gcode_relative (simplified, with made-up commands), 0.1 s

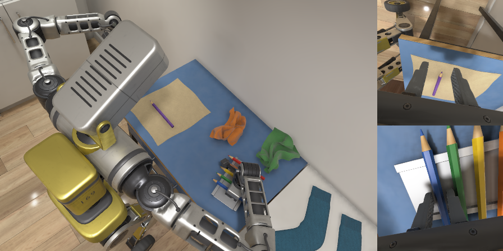R 326 -360 821, 0 0 -100, 99 13 0, 23. L 393 313 923, -5 -34 -94, 99 -14 0, 39. Base. Camera -84 -361 1789, 45 28 -85, 67 -73 11

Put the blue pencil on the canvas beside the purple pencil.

T1 G91 G1 X0.8 Y0.0 Z-0.4 A0.0 B0.0 C0.0 S9.5
